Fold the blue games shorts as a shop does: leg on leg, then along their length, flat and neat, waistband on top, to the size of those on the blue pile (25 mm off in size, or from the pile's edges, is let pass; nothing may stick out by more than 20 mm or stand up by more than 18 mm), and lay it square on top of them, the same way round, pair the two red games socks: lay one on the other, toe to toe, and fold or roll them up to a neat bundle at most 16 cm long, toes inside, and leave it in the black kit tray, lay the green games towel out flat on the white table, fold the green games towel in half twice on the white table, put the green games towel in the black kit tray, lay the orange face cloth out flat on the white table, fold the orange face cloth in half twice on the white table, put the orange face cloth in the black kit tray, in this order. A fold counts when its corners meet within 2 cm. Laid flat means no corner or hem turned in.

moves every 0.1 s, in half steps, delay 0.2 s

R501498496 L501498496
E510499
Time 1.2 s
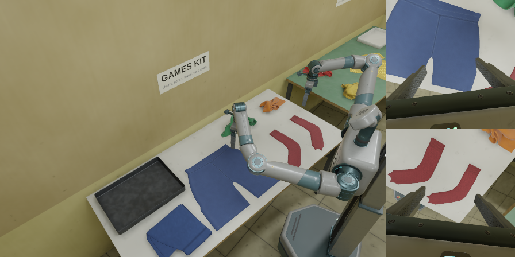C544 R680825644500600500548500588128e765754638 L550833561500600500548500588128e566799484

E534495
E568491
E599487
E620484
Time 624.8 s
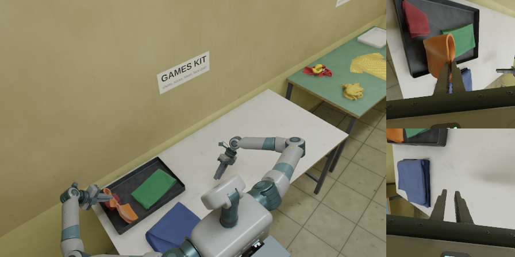C544 R513868515454581464564559550020e620793505 L363840470546578543557437553006e363793360

L514496508 B500506500
L512496507 B500505500
L512496504 B500504500
L509498502
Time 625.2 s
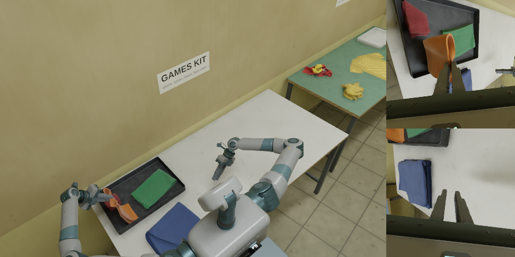C544 R511868513454581463564559550020e618793503 L363840470546577543557437553006e360792360

L506500502 B500501500
hold
L503498500
hold
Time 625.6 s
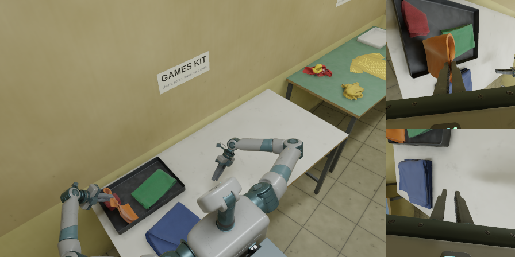C544 R510868513453581464563559550020e617793503 L364840470546577543557437553006e359793359

hold
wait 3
R492498497503498500500 L501496498
R485498493503496500500 L502492501499500502500
R466496489507494498500 L505486504496498505500
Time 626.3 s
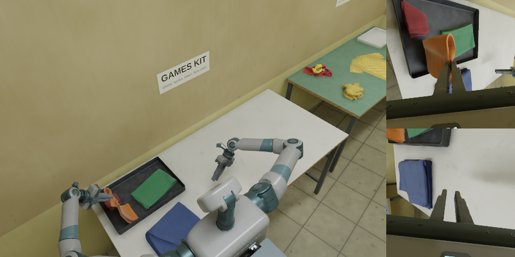C544 R510868513454581464563559550020e616793503 L364840470546577543557437553006e359793359

R449496484510490497500 L507482508495496506500
R430496480514486495500 L510478510492496507500
R420496477515484494500 L512474514491496508500
R414498475516482495500 L513472515490496510500
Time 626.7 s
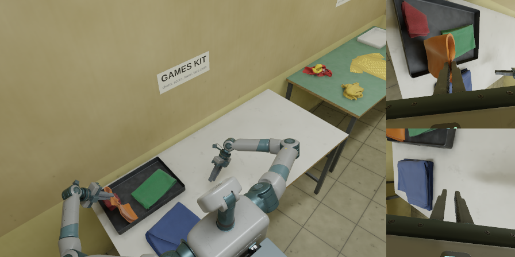C544 R504868511456583465562556555020e613794505 L364838471544579542557439555006e359791360

R411498475516482495500 L515474517490494510500
R412498473516482495500 L517474518490494510500
R411498475518482496500 L518476519489494512500
R414498475518482496500e395510528 L521474521489492512500
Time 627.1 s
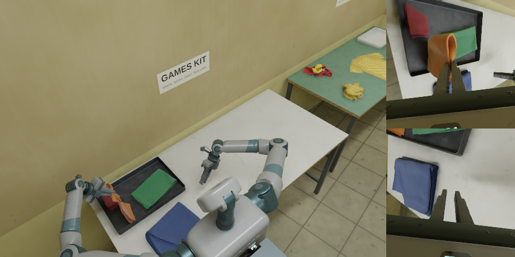C544 R487868507463588469557548567020e595800511 L367834475538584538559446561006e359787365

R413498476516482495500 L523476523486492512500
R413498476516484495500 L525478524486492512500
R411500475516484495500 L525480524486492512500
R413502476518482496500 L525482524486492512500
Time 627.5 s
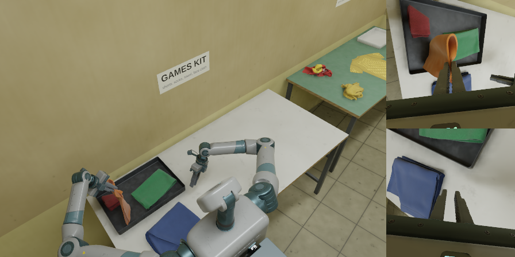C544 R474868504468591473551540576020e583801515 L370831478531589534559454566006e360783370

R413504476518482496500 L525484524486492512500
R411504478518482496500 L523486523486492512500
R411506475518482493500 L523490520486494512500
R411508475518482493500 L521492519486494512500
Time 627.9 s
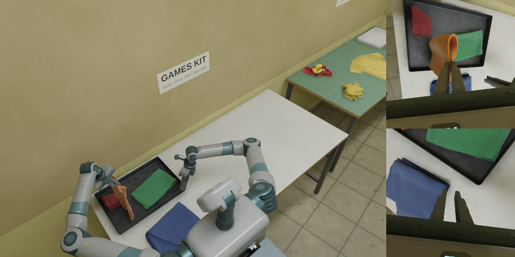C544 R457869500474595480543530585020e560803517 L374828483523593527559465573006e362778380

R411510475516482495500 L521494519487494510500
R413512476518484496500 L519494517489494512500
R414512477518484496500e389494478 L521496516488494509500
R420512479518484496500 L519494515490494510500
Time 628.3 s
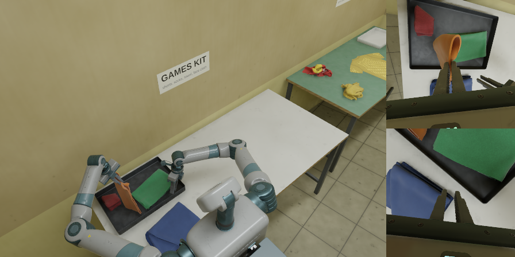C544 R443871496479597486535521591020e545803516 L377827486517596521558473577006e364775386

R429510481515486497500 L516496512490494507500
R445508486511488498500 L514498508492496507500
R464506491
R482502494504496501500 L507498500498498503500
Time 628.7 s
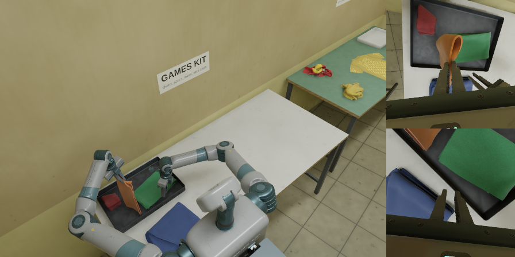C544 R429873493483598494527511596020e524802512 L380827489511598516557481580006e368772394

L506496499
hold
R501498498500500500500
hold
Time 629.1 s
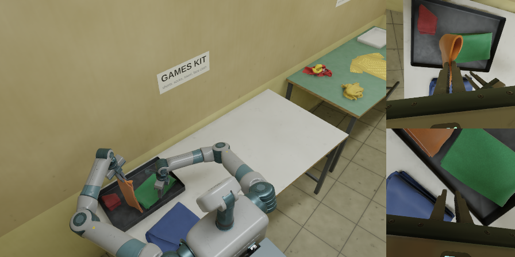C544 R426874492483598495525509596020e522802511 L380827489510598515556482581006e368772395

hold
hold
hold
hold
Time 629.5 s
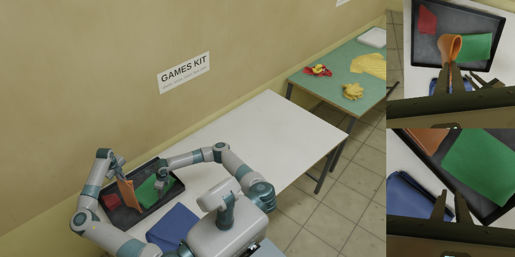C544 R426874492483598495525509596020e521802511 L380827490510598515556482581006e368772395

R504498501 L500498500
hold
R504498501
hold
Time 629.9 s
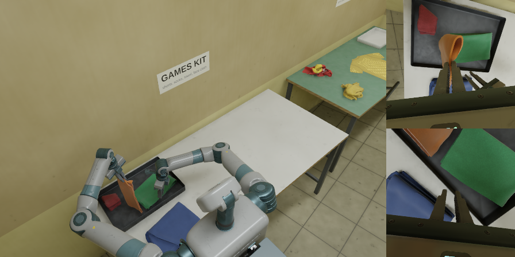C544 R426874493483598495525509596020e521802511 L380827490510598515556482581006e368772395

hold
hold
hold
hold
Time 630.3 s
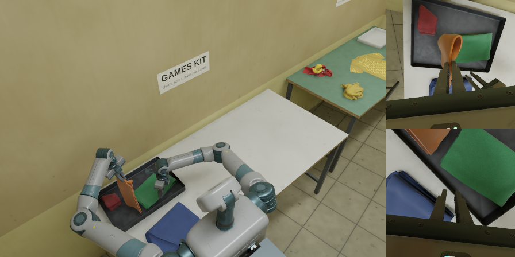C544 R427874493483598495525509596020e522802511 L380827490510598515556482581006e369772395

hold
hold
hold
hold
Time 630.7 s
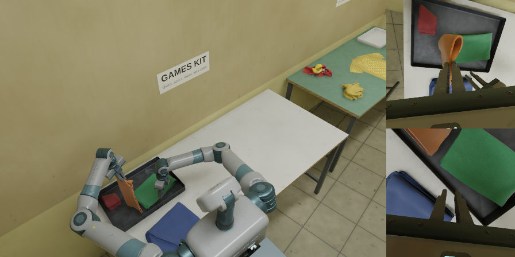C544 R427874493483598495525509596020e522802511 L380827490510598515556482581006e369772395

hold
hold
hold
hold
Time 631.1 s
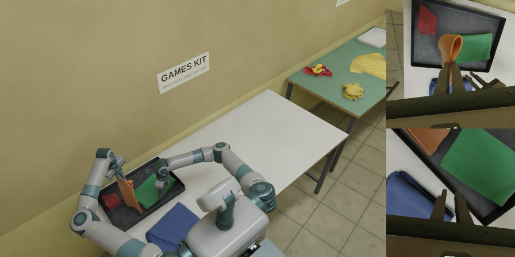C544 R427874493483598495525509596020e522802511 L380827490510598515556482581006e369772395

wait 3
L506502502e506496512
L509506504
L508510506
L508510506
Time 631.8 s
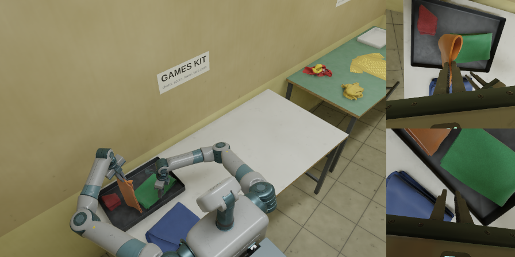C544 R427874493483598495525509596020e522802511 L380827490510598515556482581006e369771395

L505512504
L504512501
L500514497
L498514493
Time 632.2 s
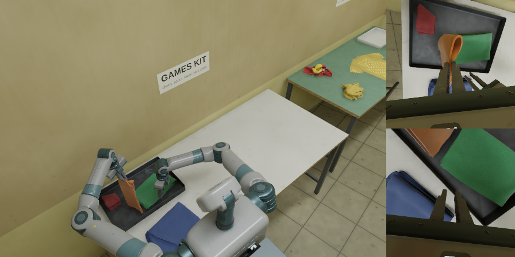C544 R427874493483598495525509596020e522802511 L381829491510598515556482581006e369772396

L494514491500502500500
L491512488
L488510483501504498500
L484510478501504498500
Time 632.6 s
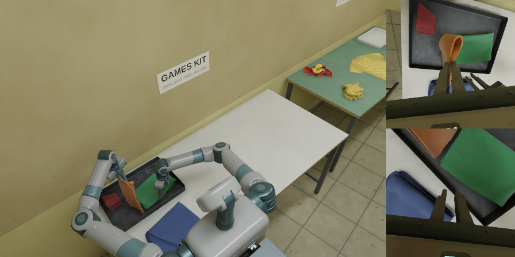C544 R427874493483598495525509596020e522802511 L381832491510598515556482581006e369774395

L483510477501506498500
L481510475504506498500
L481512475504508498500
L481516473504508498500
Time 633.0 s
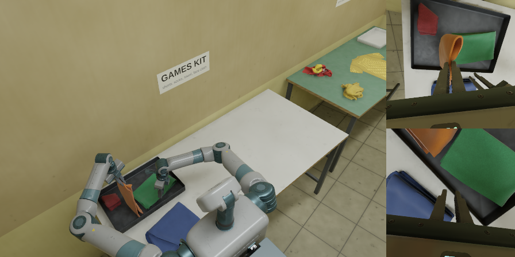C544 R427874493483598495525509596020e522802511 L377834487511598515559481579006e367776391

L479516471502508497500
L480518470502508497500
L480518470505508496500
L480520470505508496500
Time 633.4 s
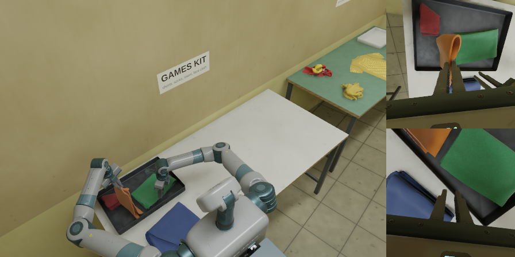C544 R427874493483598495525509596020e522802511 L374837484513598517561478576006e365778387

L482520471505508496500
L482520471505510496500
L483524472504510495500
L484524475504508495500e494510478
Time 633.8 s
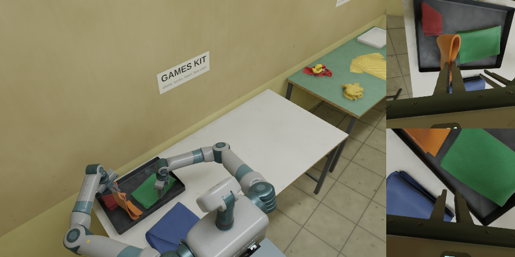C544 R426874493483598495525509596020e522802511 L370841478517597519565474572006e362782379

L485524476504506498500e495510484
L487522478504506498500
L489522479504506498500
L489522482502506497500
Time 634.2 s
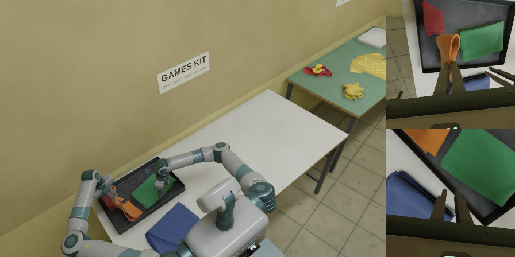C544 R426874493483598495525509596020e522802511 L367846474520596520567472568006e361784374

L489522482501506498500
L491520486501504498500
L496514489
hold
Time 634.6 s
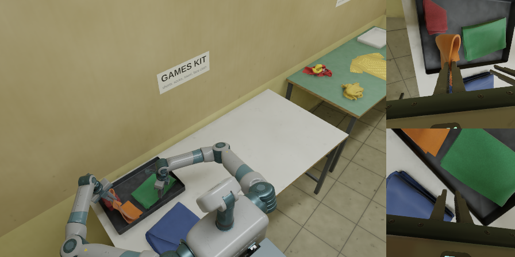C544 R426874493483598495525509596020e522802511 L364849471522595521569470566006e361785372

hold
hold
hold
hold
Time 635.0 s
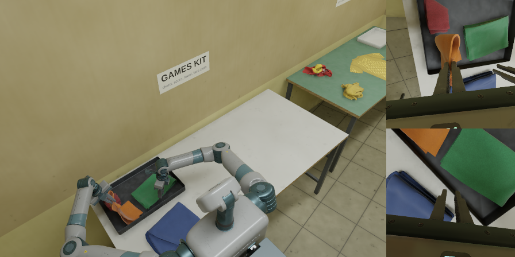C544 R426874493483598495525509596020e522802511 L363851470523595521569469565006e360787371

R503496500 L503496500
Re494502501 L503494500e501506508
Re495508504 Le500512507
Re495514504 Le500518507
R503496500e495518504 Le500522507
Re495520504 Le500524507
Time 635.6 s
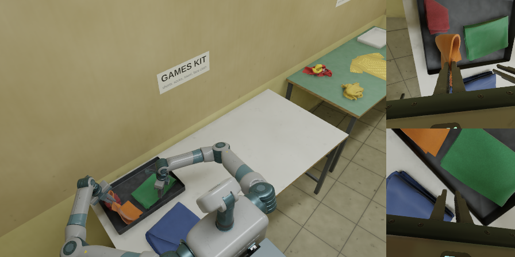C544 R427874493483598495525509596020e522803511 L363851470522595521569469565006e360788371

Re495522504 Le500524507
R503498500e495518504 L503498500e500520507
Re494514501 Le500518507
R503500500
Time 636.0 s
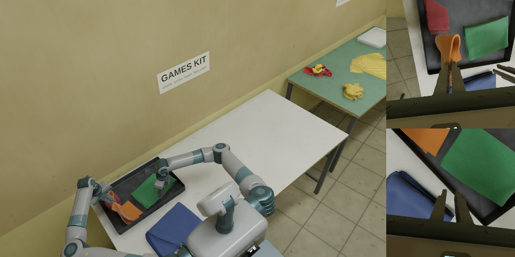C544 R426874493483598495525509596020e522806512 L363851470522595521569469565006e360791371

hold
hold
hold
hold
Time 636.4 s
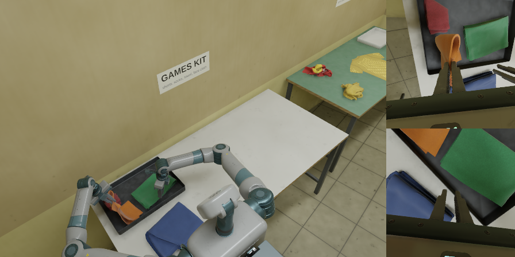C544 R427874493483598495525509596020e522807513 L363851470522595521569469565006e360793371

hold
R495498496501500498505
R486498492 L504498498503502500500
R469500484501500496497 L504496498504502498500
R455504476503500492500 L502496497505502496500
R440506470503500490500 L500498497504500495500
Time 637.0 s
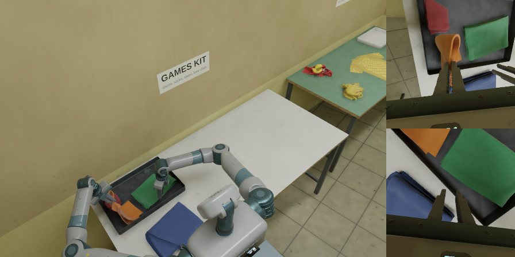C544 R425874492484599495525509596025e518807511 L363851470523595521569469565006e360793371

R431510468504500488500 L500500497505500494500
R429514468504500488500 L501498496505500494500
R431518468506500489500 L502498497506500495500
R435522470506500489500 L502496497506500495500
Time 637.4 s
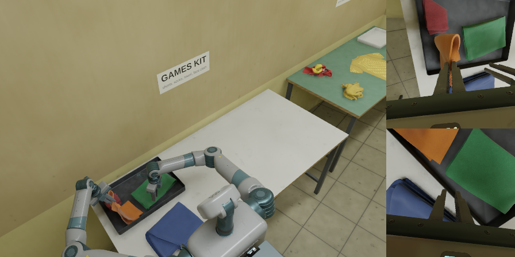C544 R414876487491599496525506597022e503807504 L363851470526594524568465564006e359794369

R439526471506500489500 L504496498506500495500
R441530475504500491500 L503496500506502495500
R443534476503500492500 L501498498505502494500
R444542478 L501498498505500494500
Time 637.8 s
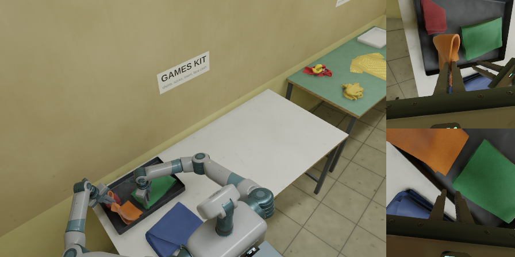C544 R404879483497600498526502597022e491807495 L363851469528592527567461563006e359795367

R447550480 L502498497505500494500
R453554482 L502496497506500495500
R462554487
R473544489 L504496498504500498500
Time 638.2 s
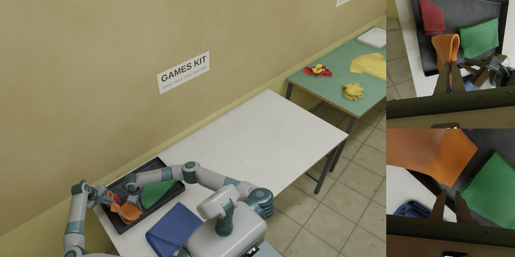C544 R394886479501600499526501597022e478808482 L363851469531590529566457562006e359796366

R484530495
L504498501501500498500
hold
R503500500
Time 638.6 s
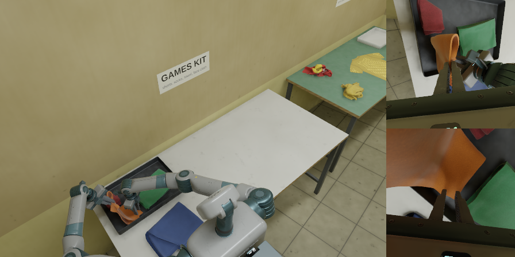C544 R388895477501600499526500597022e471811470 L363851469533589531565455561006e359797365

hold
hold
hold
hold
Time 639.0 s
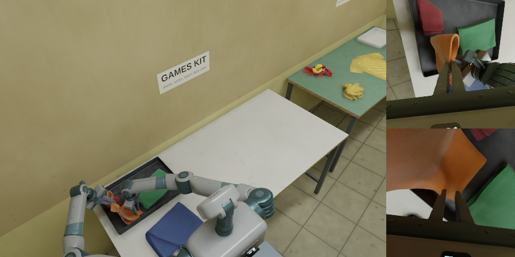C544 R387896478500600500526500597022e471812470 L363851469533589531565455561006e359797365

hold
R506496499
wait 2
R506502499
R506508499
R506514499
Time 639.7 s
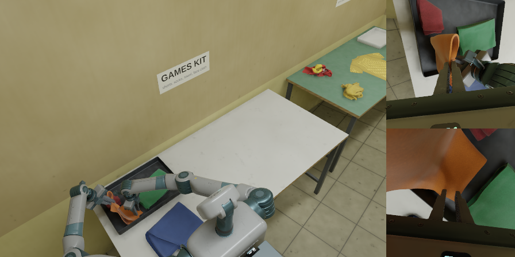C544 R387895477500600500526500597022e471812470 L363851469533589531565455561006e359797365

R504514498
R505514496
R505512496
R504508501
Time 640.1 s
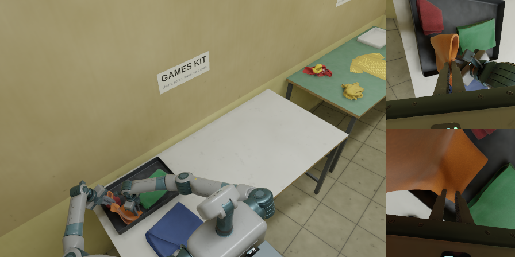C544 R387898478500600500526500597022e471813468 L363851469533589531565455561006e359797365

R503504502
R504500505
R504500508
R503500512
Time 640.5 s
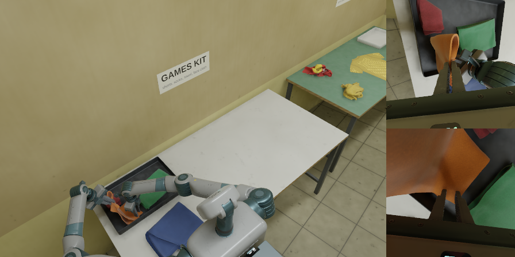C544 R387900478500600500525500597022e470813467 L363851469533589531565455561006e359797365

R502498511
R502498511
R502498507
R504498505
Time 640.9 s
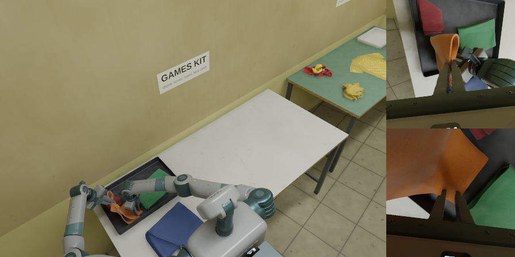C544 R387900479500600499526500597022e469813466 L363851469533589531565455561006e359797365

hold
R507490500
R508484499
R512480497
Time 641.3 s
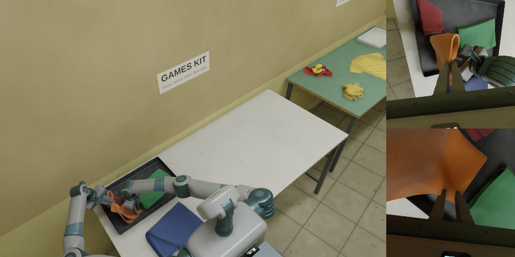C544 R386900481500600499525500597022e468812465 L363851469533589531565455561006e359797365

R519480495e516494532
R526484489
R531490489
R530496487
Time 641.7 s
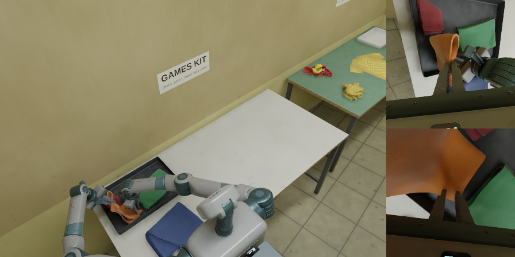C544 R387897480500600500526500597022e471812469 L363851469533589531565455561006e359797365

R526500489
hold
hold
hold
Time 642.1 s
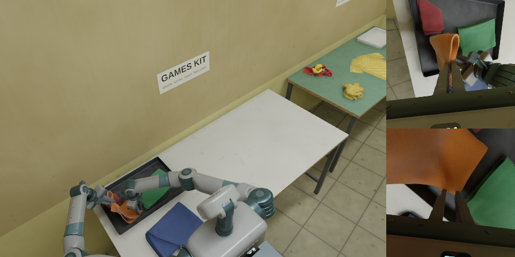C544 R392897479500600500525500597022e476813476 L363851469533589531565455561006e359797365

hold
R508500499500498500504
R511504498500496500500
R513510500
R511512498500494500500
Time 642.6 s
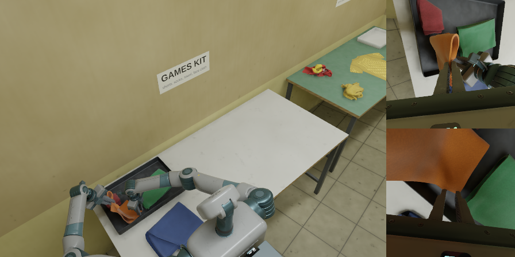C544 R392897478500600500525500597026e476813477 L362851469533589531565455561006e359797365

R508514499
R506512499
R504508501
R503504500
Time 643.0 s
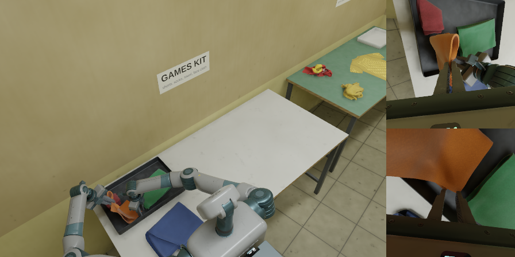C544 R394900478501600500522500597026e477815477 L363851469533589531565455561006e359797365

hold
R504500498
hold
hold
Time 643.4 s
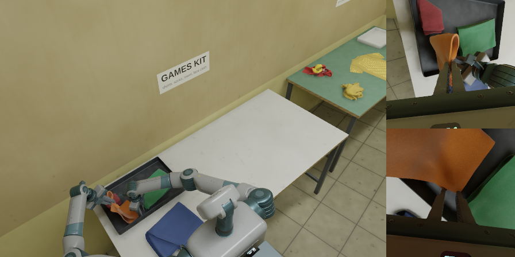C544 R394901478501600500522500598026e477815477 L363851469533589531565455561006e359797365

R504500498500500500497
hold
R504500498500500500497
hold
R504500498500500500497
